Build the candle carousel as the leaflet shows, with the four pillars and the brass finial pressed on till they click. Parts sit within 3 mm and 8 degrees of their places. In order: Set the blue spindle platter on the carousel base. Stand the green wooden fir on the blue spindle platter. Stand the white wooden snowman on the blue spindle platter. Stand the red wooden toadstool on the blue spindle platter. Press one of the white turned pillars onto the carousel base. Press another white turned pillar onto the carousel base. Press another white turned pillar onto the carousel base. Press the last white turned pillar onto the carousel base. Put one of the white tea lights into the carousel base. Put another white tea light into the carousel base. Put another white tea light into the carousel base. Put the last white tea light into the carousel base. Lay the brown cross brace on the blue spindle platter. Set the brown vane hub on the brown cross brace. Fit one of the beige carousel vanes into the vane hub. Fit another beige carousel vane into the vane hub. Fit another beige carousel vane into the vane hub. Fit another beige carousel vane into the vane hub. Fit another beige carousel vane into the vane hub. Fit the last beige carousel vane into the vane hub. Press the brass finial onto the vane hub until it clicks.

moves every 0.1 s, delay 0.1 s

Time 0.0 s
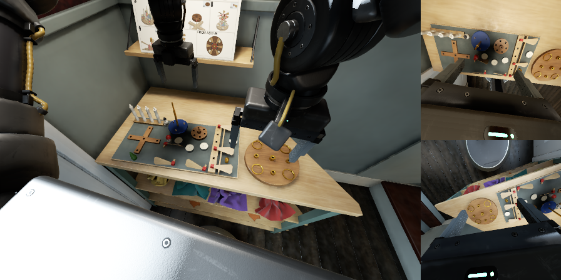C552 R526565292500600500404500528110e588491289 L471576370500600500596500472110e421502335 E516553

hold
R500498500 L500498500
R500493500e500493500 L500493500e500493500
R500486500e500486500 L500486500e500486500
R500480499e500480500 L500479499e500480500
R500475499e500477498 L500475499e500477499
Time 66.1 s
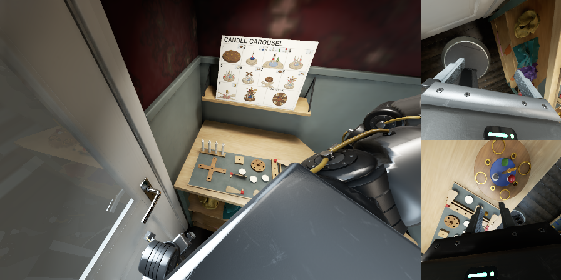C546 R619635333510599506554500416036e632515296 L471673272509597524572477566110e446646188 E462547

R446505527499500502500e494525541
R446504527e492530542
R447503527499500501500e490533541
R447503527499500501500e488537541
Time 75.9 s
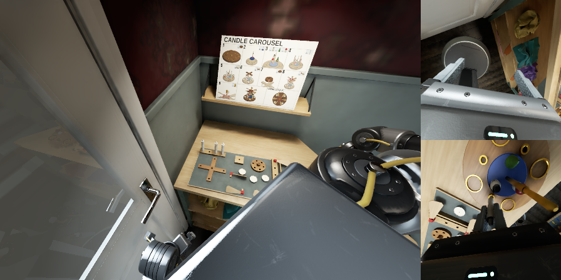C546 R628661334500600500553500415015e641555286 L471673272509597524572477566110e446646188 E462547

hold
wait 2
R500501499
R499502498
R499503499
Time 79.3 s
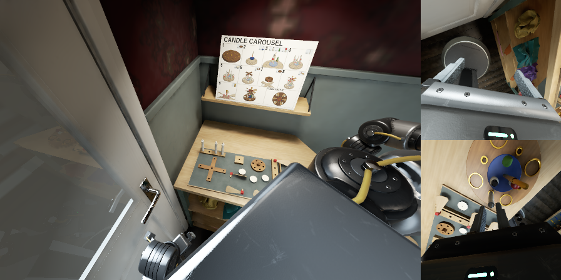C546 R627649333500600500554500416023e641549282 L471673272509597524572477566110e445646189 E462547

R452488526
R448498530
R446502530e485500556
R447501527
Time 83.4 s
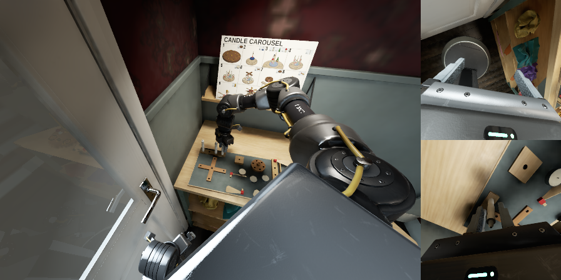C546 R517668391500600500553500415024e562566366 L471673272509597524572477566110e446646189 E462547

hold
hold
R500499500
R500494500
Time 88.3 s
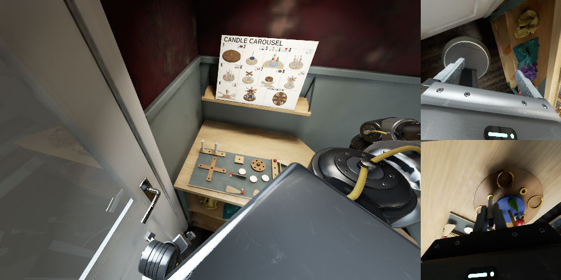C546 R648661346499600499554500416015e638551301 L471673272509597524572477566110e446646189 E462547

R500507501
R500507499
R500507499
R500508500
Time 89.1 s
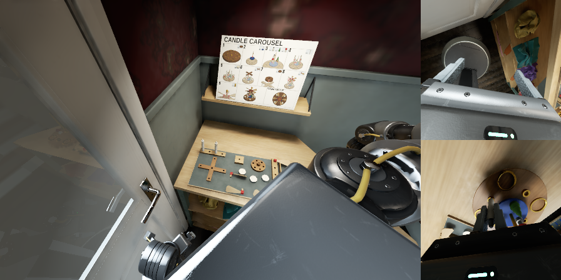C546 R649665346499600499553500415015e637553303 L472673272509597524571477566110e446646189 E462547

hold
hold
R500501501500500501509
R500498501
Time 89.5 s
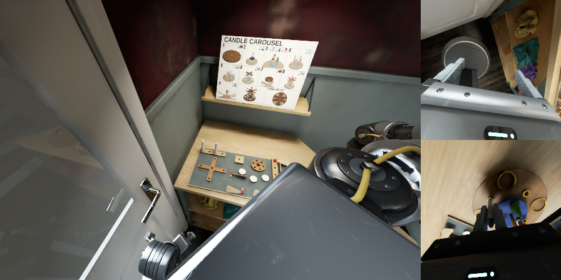C546 R649665346500600499553500415015e637553303 L472673272509597524571477566110e446646189 E462547

R500495502
R500493501500499500509
R499492500500500500509
R499494499500500500509
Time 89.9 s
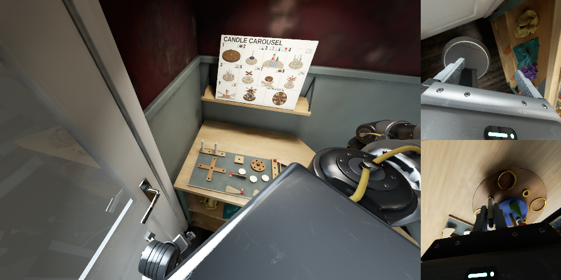C546 R648665346499600500554500416016e637552302 L471673272509597524572477566110e445646188 E462547

R499496499500500500509
hold
R500499499
hold
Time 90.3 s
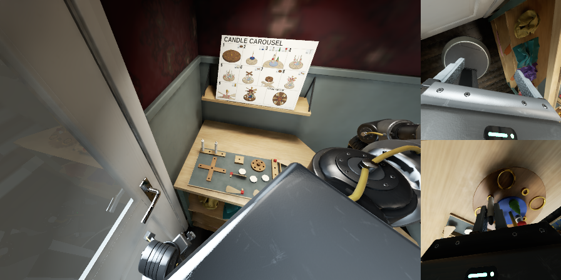C546 R648663347498600500554501416016e637552302 L471673272509597524572477566110e446646189 E462547

hold
R500498498499500499514
R500498499499500500507
R500499500500500500500
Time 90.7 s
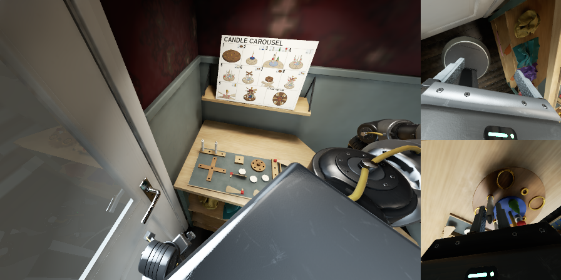C546 R648663346499600499554500416030e637551302 L471673272509597524572477566110e446646189 E462547

hold
hold
hold
R499493500
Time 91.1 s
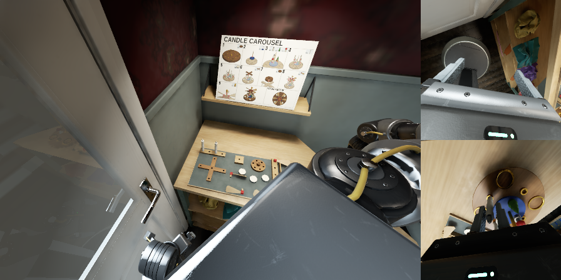C546 R648663346499600499554500416023e637551302 L471673272509597524572477566110e446646189 E462547

R499482499
R500468499e504485486
R499454499e504481482
R489454503500499500500e502479487
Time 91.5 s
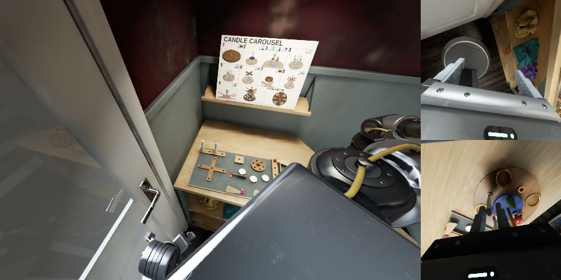C546 R648654346499600500554500416023e639546297 L471673272509597524572477566110e446646188 E462547

R471465510500498500500e500485496
R454481516500497500510
R446493520500496500500
R443500520499496500500
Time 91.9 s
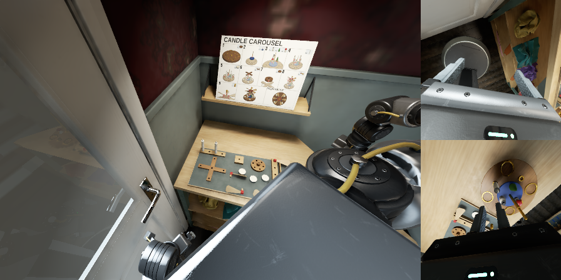C546 R638642350499600500556500417023e638542297 L471673273509597524572477566110e446646189 E462547

R444501519499496501500
R443501518500496501500e490509530
R443501517500496500500e489512531
R442500518500496500500
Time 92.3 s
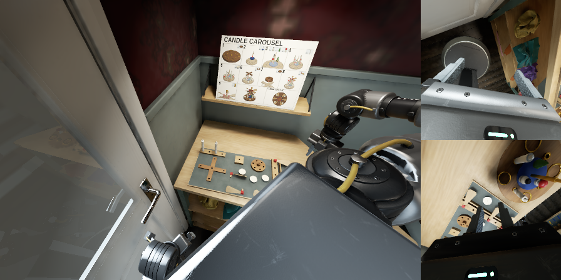C546 R615642357499600499560500420033e635544307 L471673272509597524572477566110e446646188 E462547

R441500518500496500500
R441501519500496500500
R441502519500496500500
R443503519500496500500
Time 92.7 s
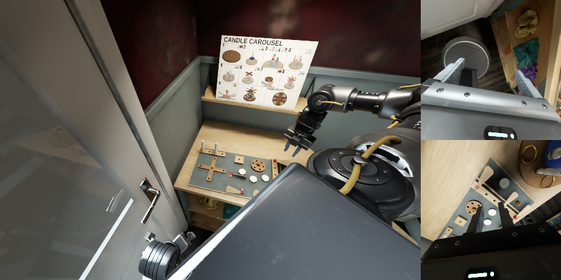C546 R592642365500600500565500424033e628549323 L471673272509597524572477566110e446646189 E462547

R442503519500496500500
R444502519500496500500
R443501520500496500500
R443501520500496500500
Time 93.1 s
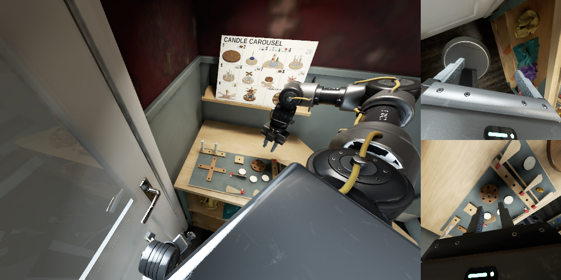C546 R565643373500600500569500428033e610555344 L471673272509597524572477566110e446646189 E462547

R443501519500496500500e456505534
R442501519500495501500e451503533
R443501519501496500500e448496531
R443503518500496500500e445490528
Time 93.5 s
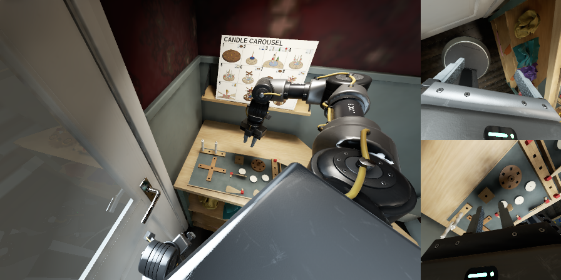C546 R545644380499600499573500432033e596557354 L471673272509597524572477566110e446646189 E462547

R444502520501496500500e443490525
R444500520501496500500e443495521
R442500519501496500500e441493515
R451503516500497500500e446495512
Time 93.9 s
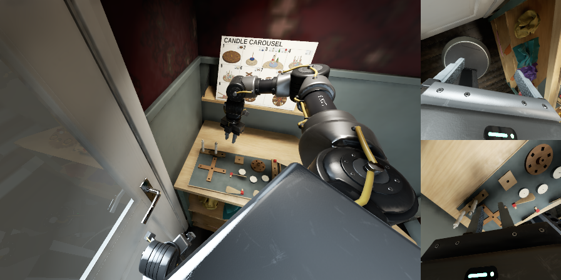C546 R519645389500600500577500437033e566553366 L471673272509597524572477566110e446646189 E462547

R465510511500497500500
R482515506
R494513503
R500508501
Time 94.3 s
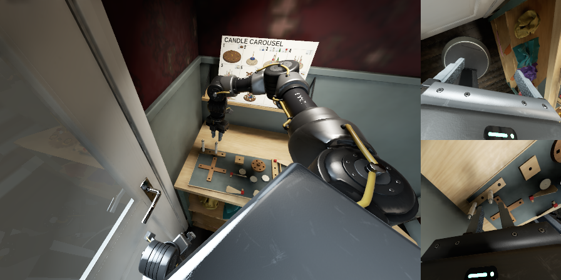C546 R506649393500600499579499439033e555555368 L472673272509597524572477566110e446646189 E462547

hold
hold
hold
hold
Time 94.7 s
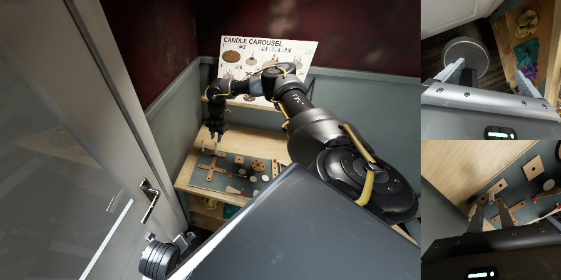C546 R506651393500600500579500439033e554556368 L471673272509597524572477566110e446646188 E462547

R502509499
R503519499
R502527499
R500529499
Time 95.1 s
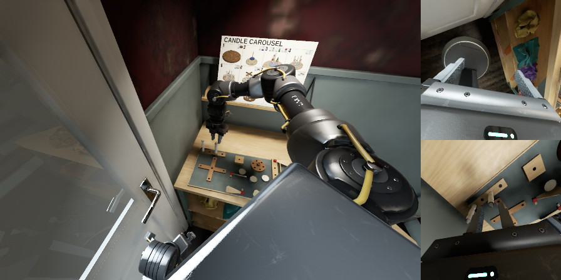C546 R507655393500600500579500439033e554559368 L471673272509597524572477566110e446646189 E462547

R499528500
R500524500
R500517500
R500510500
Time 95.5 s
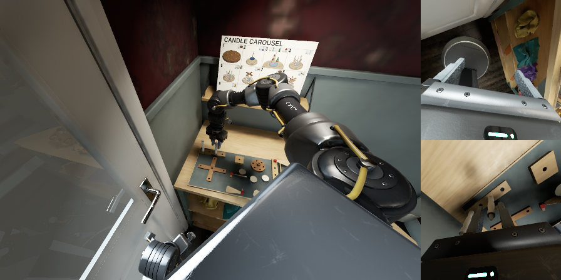C546 R507666393500600499579499439033e551565367 L472673272509597524572477566110e446646188 E462547

R500504500
hold
hold
R500499500501500500468
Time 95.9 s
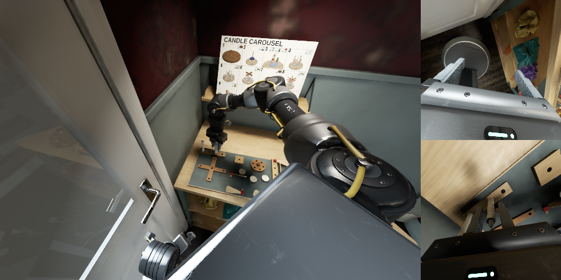C546 R507668393500600500579500439033e551566367 L471673272509597524572477566110e446646188 E462547

hold
R500500500
hold
hold
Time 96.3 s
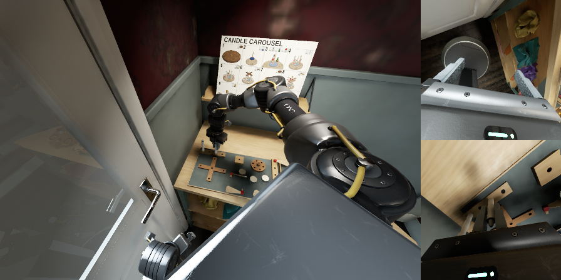C546 R507668393500600500579500439015e551566367 L471673272509597524572477566110e446646189 E462547

hold
R500497499
R500491499
R500485499
R500481499
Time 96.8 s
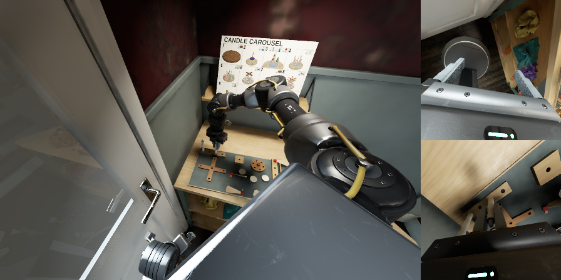C546 R507666393500600501579500439015e552564367 L471673272509597524572477566110e446646188 E462547

R500482499
R499486500
R499493500499500500500
hold
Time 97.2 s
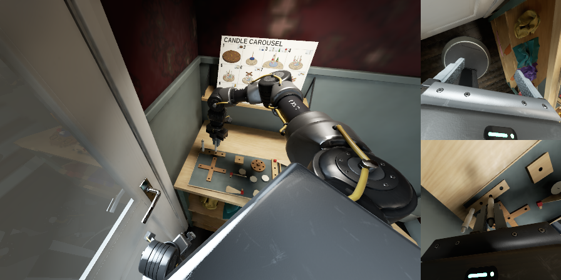C546 R507660393500600500579500439015e554561367 L471673272509597524572477566110e446646189 E462547

R500499500
hold
hold
R510500494
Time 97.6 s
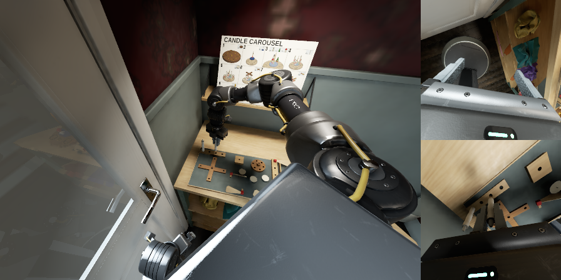C546 R507659393500600500579500439015e554561367 L471673272509597524572477566110e446646188 E462547

R521500488e524496498
R536499480e540494495
R545498473e549495491
R550498470e554495487
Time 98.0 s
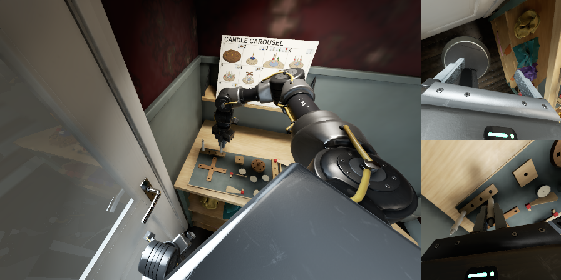C546 R519659386500600500579500439015e568559365 L472673272509597524572477566110e446646188 E462547

R551498469
R549498470
R548497470
R549498469
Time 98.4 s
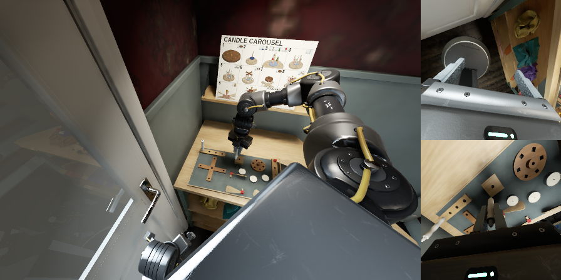C546 R537658375500600500579500439015e584558360 L471673272509597524572477566110e446646189 E462547

R551498469
R551499470
R550499469
R550498469
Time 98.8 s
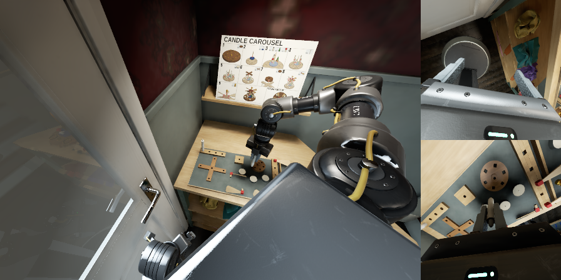C546 R557657363500600500579500439015e605557348 L471673272509597524572477566110e446646189 E462547

R550498469
R550498471
R550498471e536492450
R551498470e535493446
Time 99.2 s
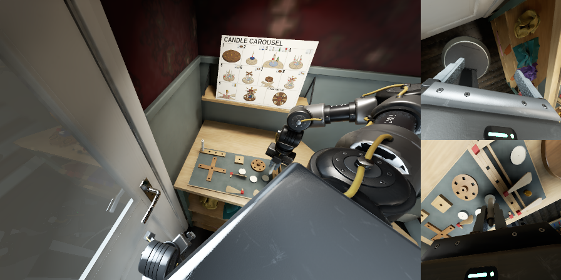C546 R581656349500600500579500439015e626553326 L472673272509597524572477566110e446646189 E462547

R550499469e530492445
R551500468e526491444
R548499469e521490445
R548499468e517489446
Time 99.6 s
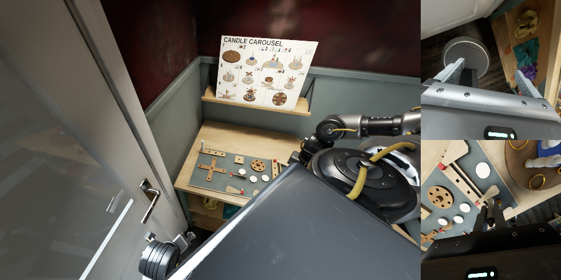C546 R601656337500600500579500439015e637550303 L471673272509597524572477566110e446646189 E462547

R548499469e513489448
R549499471e509490452
R550498472e506489455
R551497472e503488459
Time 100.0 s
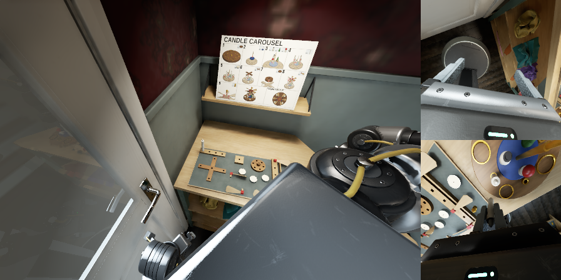C546 R621656325500600500579500439015e641545284 L471673272509597524572477566110e446646189 E462547

R550498472e501491464
R540504478
R529511484
R515514491
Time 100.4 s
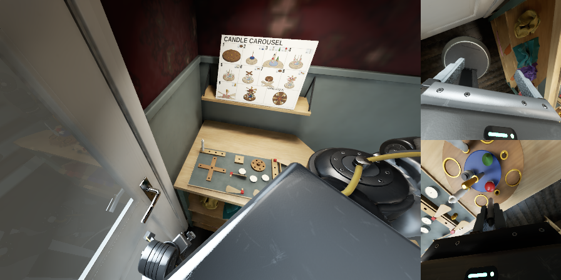C546 R637656316500600500579500439015e641542274 L471672272509597524572477566110e446646189 E462547

R506512497
R501507500
R501504500
hold
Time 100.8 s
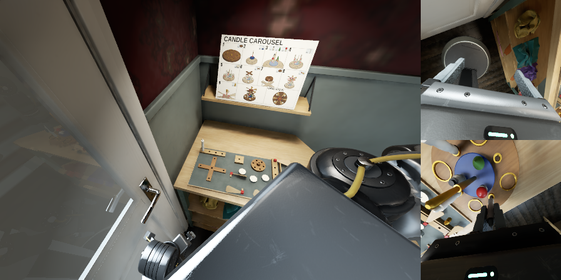C546 R640660315500600500579500439015e642545273 L471673272509597524572477566110e446646189 E462547

hold
hold
R501500500
R501501500
R501502500
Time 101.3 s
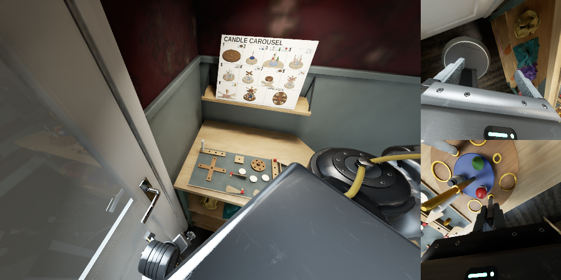C546 R640661314500600500579500439015e642545273 L471673272509597524572477566110e446646189 E462547

R501503500
R501505500
R500507500
R500508500
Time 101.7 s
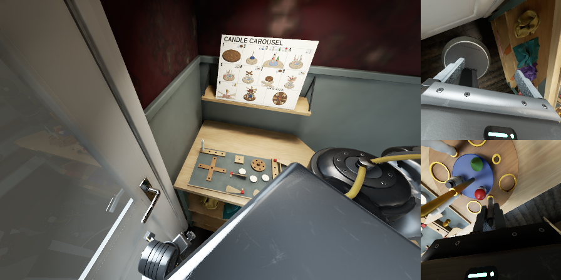C546 R641662315500600500579500439015e642546273 L471673272509597524572477566110e446646189 E462547

R501508499
R500507499
R500506499
hold
